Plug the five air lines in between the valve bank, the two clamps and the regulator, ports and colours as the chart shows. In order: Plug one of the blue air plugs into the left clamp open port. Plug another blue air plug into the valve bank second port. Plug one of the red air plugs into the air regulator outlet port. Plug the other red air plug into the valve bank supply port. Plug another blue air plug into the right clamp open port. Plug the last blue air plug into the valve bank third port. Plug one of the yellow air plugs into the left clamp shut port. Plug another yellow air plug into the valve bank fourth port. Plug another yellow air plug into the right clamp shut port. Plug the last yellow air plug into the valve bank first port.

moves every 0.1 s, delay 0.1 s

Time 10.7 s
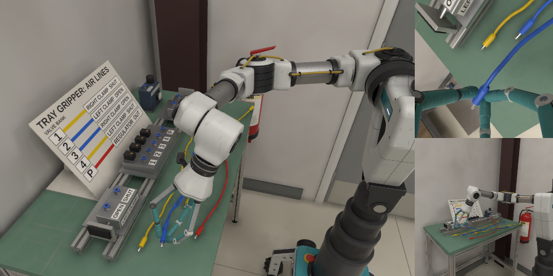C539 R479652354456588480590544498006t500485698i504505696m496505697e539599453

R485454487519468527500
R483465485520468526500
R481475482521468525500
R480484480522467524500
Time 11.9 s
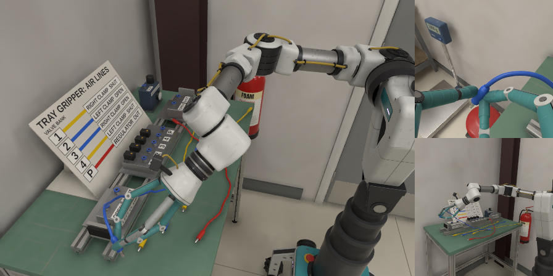C539 R459633335428553455480546586006t500485699i503505696m495504697e540584452

R497501481513470532500t500524491
R500497480512474531500
R501496481510478527500
R501496485507486519500
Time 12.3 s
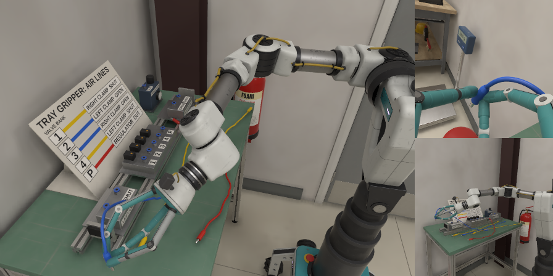C539 R457632328430536438440519578006t500485699i503504695m494504697e539586454

Rt500523492i484488492m521487489
R502498496501497504500
hold
hold
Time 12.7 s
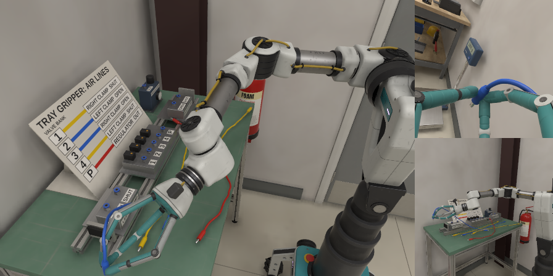C539 R457631324433528431429503571006t500485698i503506696m495505697e539587454

R501499500
hold
hold
hold
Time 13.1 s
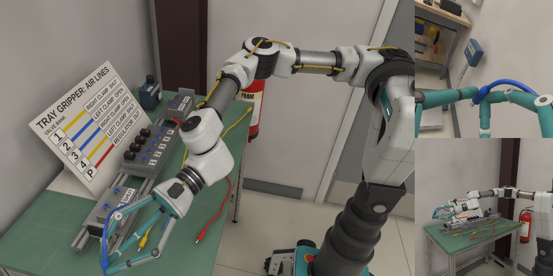C539 R457631324433528431429503570006t500486698i502506696m495505697e539587454

hold
hold
hold
hold
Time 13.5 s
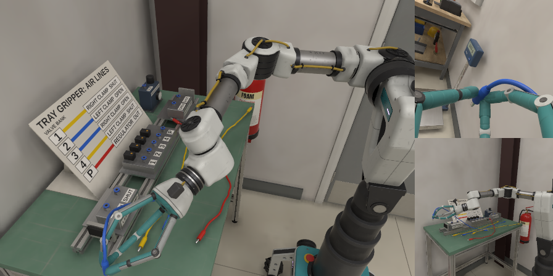C539 R457631324433528431429503570006t500486698i502506696m495505697e539588454

hold
hold
hold
hold
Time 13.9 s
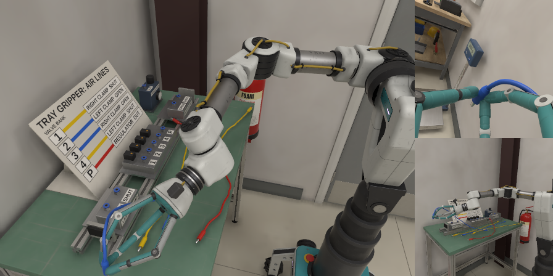C539 R457631324433528431429503570006t500486698i502506696m495505697e539588454

hold
hold
hold
hold
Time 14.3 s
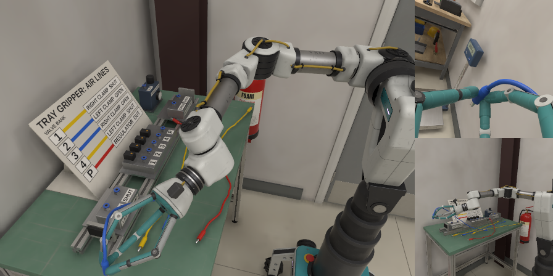C539 R457631324433528431429503570006t500486698i502506696m495505697e539587454

hold
hold
hold
hold
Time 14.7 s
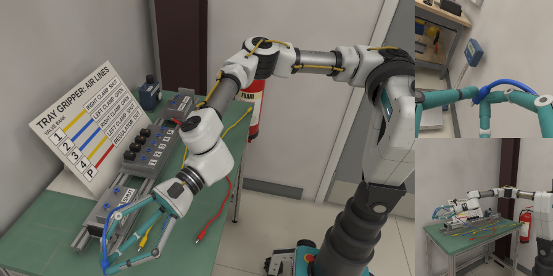C539 R457631324433528431429503570006t500486698i502506696m495505697e539587454

hold
hold
hold
hold
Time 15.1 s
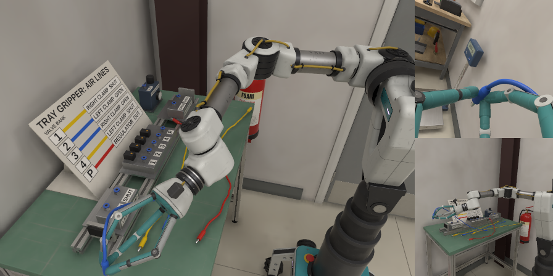C539 R457631324433528431429503570006t500486698i502506696m495505697e539587454

Rt500522492i484486491m521486489
hold
hold
hold
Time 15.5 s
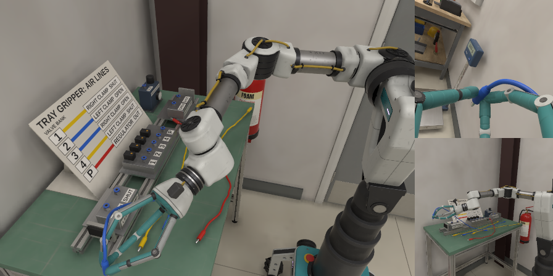C539 R457631324433528431429503570006t500486698i502506696m495505697e539587454

hold
hold
hold
hold
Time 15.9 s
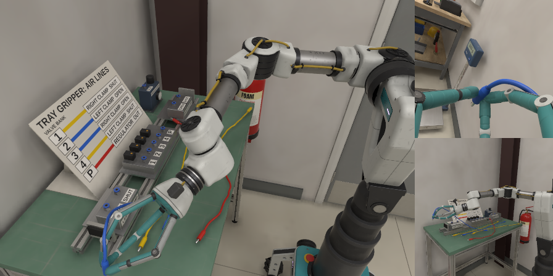C539 R457631324433528431429503570006t500486698i502506696m495505697e539587454

hold
hold
hold
hold
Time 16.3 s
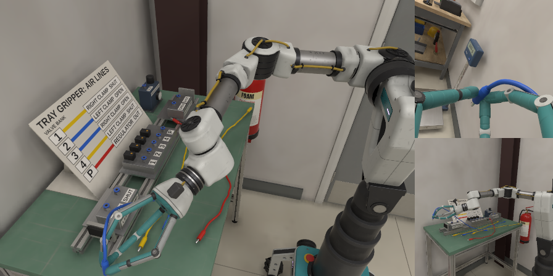C539 R457631324433528431429503570006t500486698i502506696m495505697e539588454

hold
hold
hold
hold
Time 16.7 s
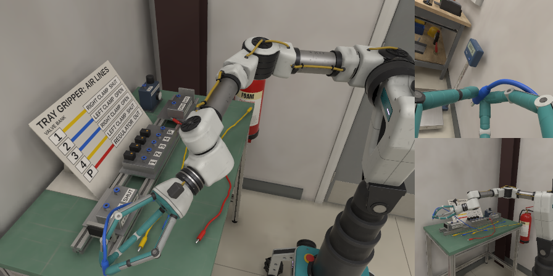C539 R457631324433528431429503570006t500486698i502506696m495505697e539588454

hold
hold
hold
hold
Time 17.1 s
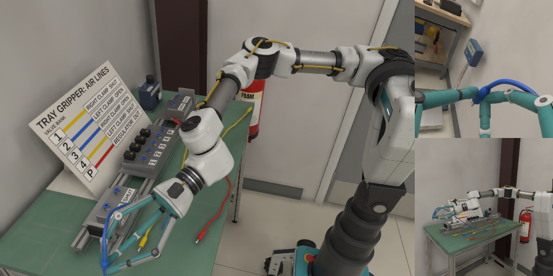C539 R457631324433528431429503570006t500486698i502506696m495505697e539588454

hold
hold
hold
hold
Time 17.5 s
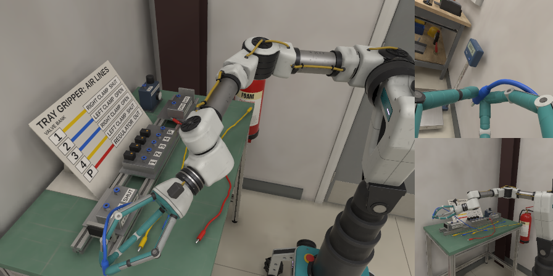C539 R457631324433528431429503570006t500486698i502506696m495505697e539588454

hold
hold
hold
hold
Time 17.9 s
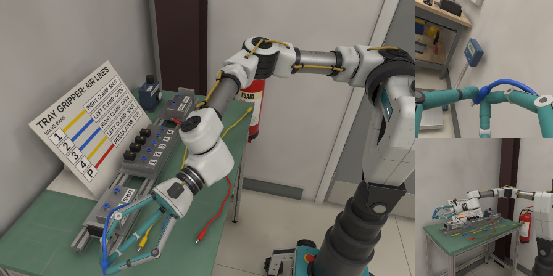C539 R457631324433528431429503570006t500486698i502506696m495505697e539588454

hold
hold
hold
hold
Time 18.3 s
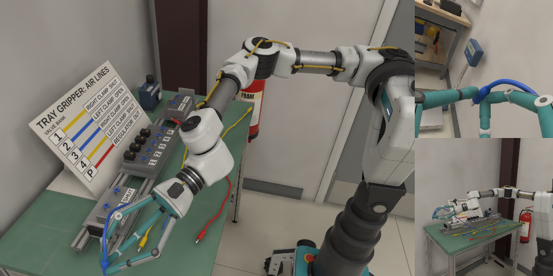C539 R457631324433528431429503570006t500486698i502506696m495505697e539588454

hold
hold
hold
hold
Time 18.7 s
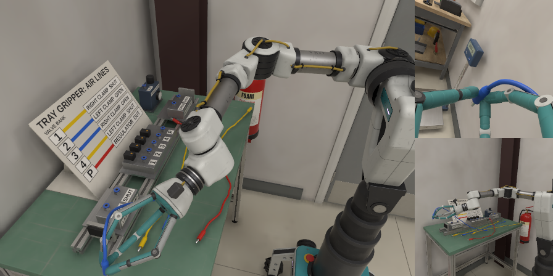C539 R457631324433528431429503570006t500486698i502506696m495505697e539588454

hold
hold
hold
hold
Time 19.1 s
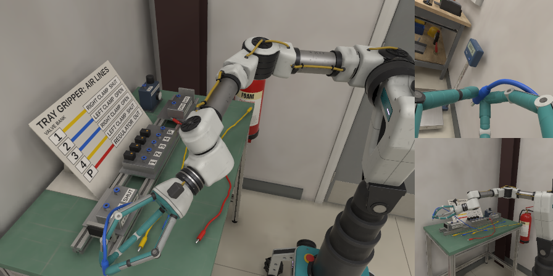C539 R457631324433528431429503570006t500486698i502506696m495505697e539588454

hold
hold
hold
hold
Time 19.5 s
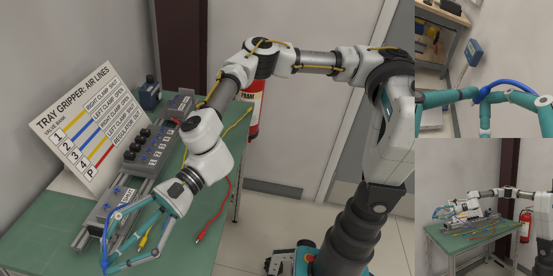C539 R457631324433528431429503570006t500486698i502506696m495505697e539588454

R497490500
R493480501
R488468501
R485462502e508454485
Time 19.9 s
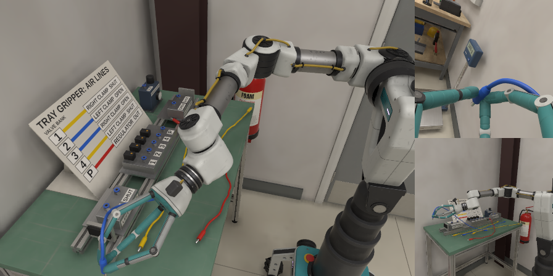C539 R456628324433528431429504570006t500486698i502506696m495505698e540583453

R483457502e512447480
R483457502501500500500e517444477
R485460502e517452477
R488465502e515462479
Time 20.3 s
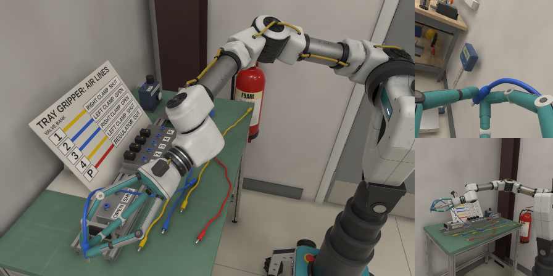C539 R451616325433528431429503570006t500486698i502506696m495505698e543570449

R491475502e510477486
R496485501e505489492
R500494500499500500500e501498498
R502498500e500501502
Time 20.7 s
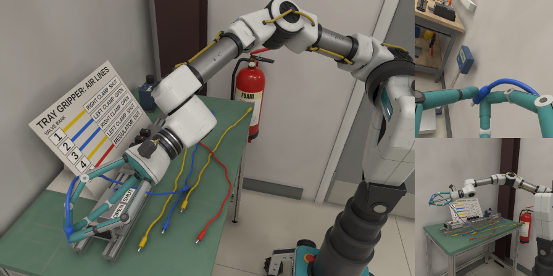C539 R447607325433529432429503571006t500486698i502506696m495505698e547560443

R503500500e499502501
Re499502501
hold
hold
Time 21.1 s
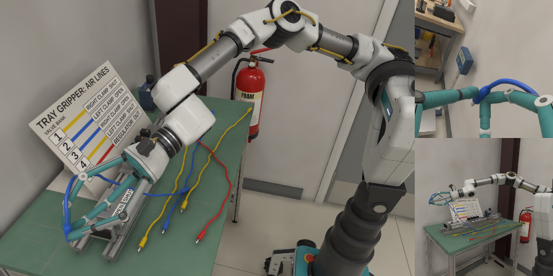C539 R446607325433528431429503570006t500486698i502506696m495505698e547559443

hold
hold
hold
hold
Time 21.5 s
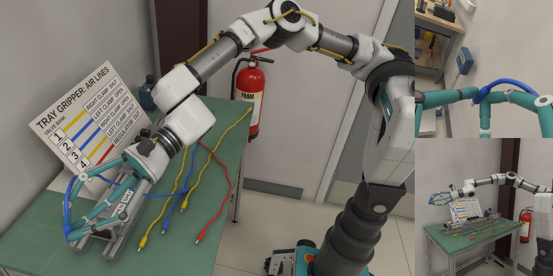C539 R446607325433528431429503570006t500486698i502506696m495505698e547559443

hold
hold
hold
hold
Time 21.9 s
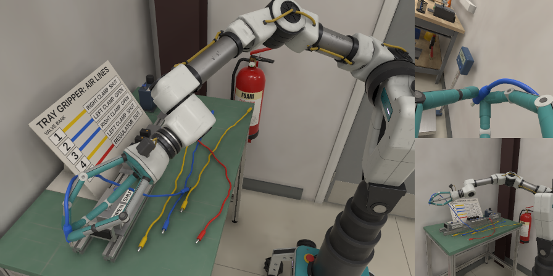C539 R447607325433528431429504570006t500486698i502506696m495505698e547559443

hold
hold
hold
hold
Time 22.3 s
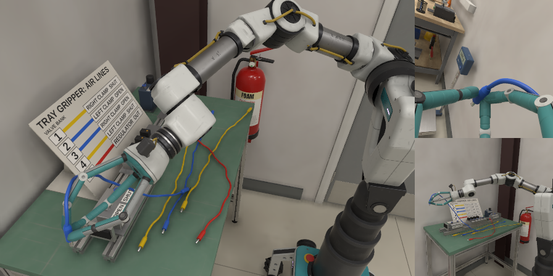C539 R446607325433528431429504570006t500486698i502506696m495505698e547559443

hold
hold
hold
hold
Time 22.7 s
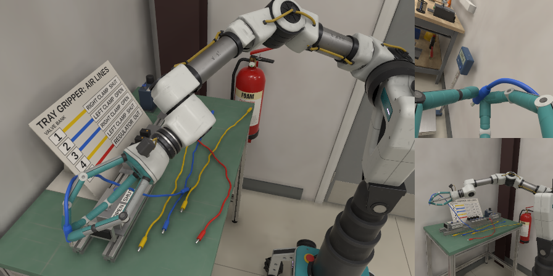C539 R446607325433528431429504570006t500486698i502506696m495505698e547559443

hold
hold
hold
hold
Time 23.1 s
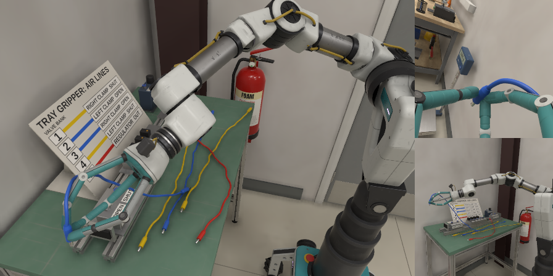C539 R446607325433528431429504570006t500486698i502506696m495505698e547559443

hold
hold
hold
hold
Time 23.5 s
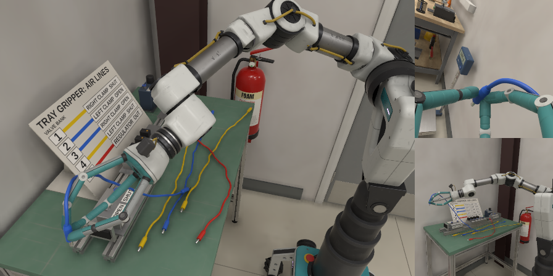C539 R446607325433528431429504570006t500486698i502506696m495505698e547559443

hold
hold
hold
hold
